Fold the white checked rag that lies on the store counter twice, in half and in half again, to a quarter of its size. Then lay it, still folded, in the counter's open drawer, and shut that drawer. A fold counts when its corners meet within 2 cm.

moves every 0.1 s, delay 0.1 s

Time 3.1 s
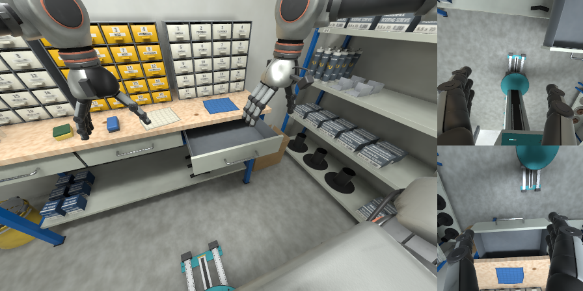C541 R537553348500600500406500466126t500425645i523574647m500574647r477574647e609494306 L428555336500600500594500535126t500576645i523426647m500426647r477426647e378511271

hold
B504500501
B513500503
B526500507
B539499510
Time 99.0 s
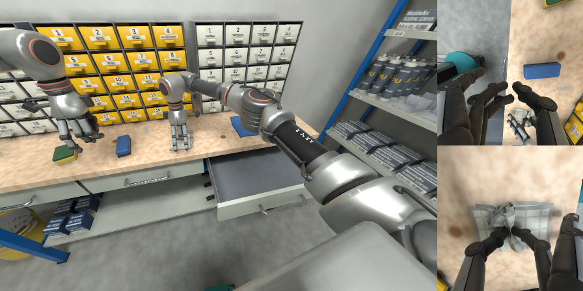C541 R455605387500600500515500401001t500490645i523593637m500509647r477595635e527549345 L397572344500600500476500597007t500513645i523449647m500489647r477502639e371513265

Rr500493504
Ri500494503r500493504
Ri500495503r500494503
Ri500495503r500494503
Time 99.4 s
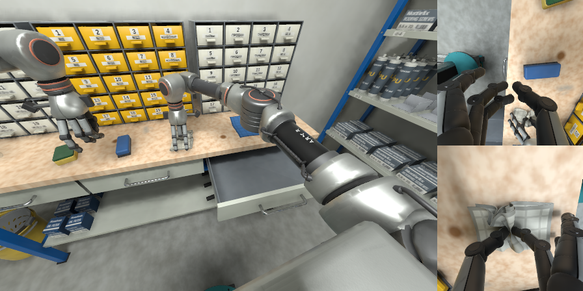C541 R455605387500600500515500401001t500490645i523587641m500509647r477586641e527549345 L397572344500600500476500597007t500513645i523449647m500489647r477502639e371513265

Ri500495503r500494503
R500493500i500496502r500494503
R501479498
R501466495i500498501
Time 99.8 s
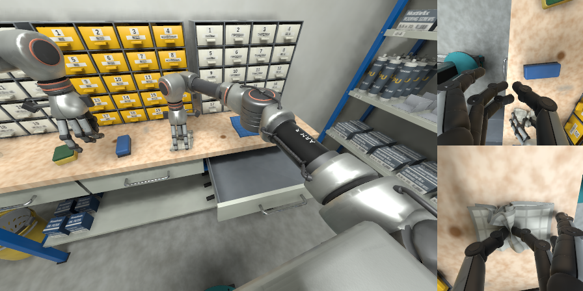C541 R455604387500600500515500401001t500490645i523583643m500508647r477580644e527548345 L397572344500600500476500597007t500513645i523449647m500489647r477502639e371513265

R502460492i500498501
R506464485500499500500
R513474477500498500500
R520484469499498500500
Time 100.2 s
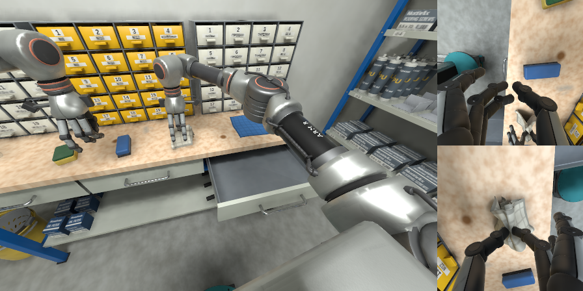C541 R457587381500600501516501401001t500490645i523580644m500508647r477578645e534539346 L397572344500600500476500597007t500513645i523449647m500489647r477502639e371513265

R526493462499498499500i500499500
R529498459499498499500
R529499457499498500500i500499500
R528501458498497500500i500499500
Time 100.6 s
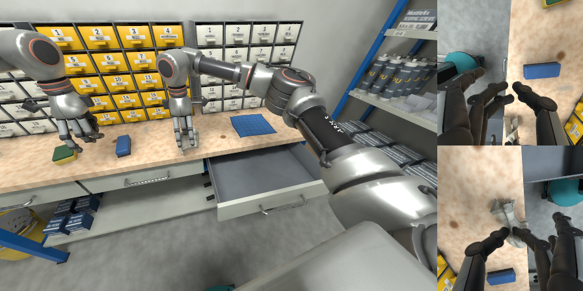C541 R467584367500600501519501402001t500490645i523579645m500508647r477578645e547537348 L397572344500600500476500597007t500513645i523449647m500489647r477502639e371513265

R527504460498497499500
R523511467498498499500
R515521478
R507529491499499499500
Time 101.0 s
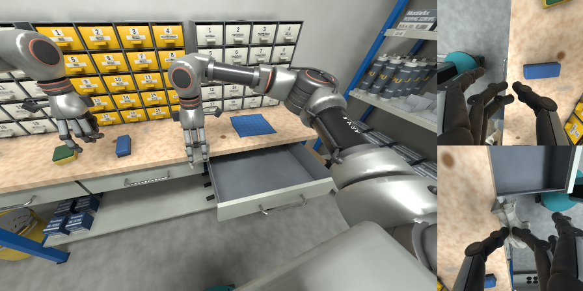C541 R478586350500600501522501403001t500490645i523578645m500508647r477578645e561539349 L397572344500600500476500597007t500513645i523449647m500489647r477502639e371513265

R501532503499498499500
R497528514
R494518525
R492510532
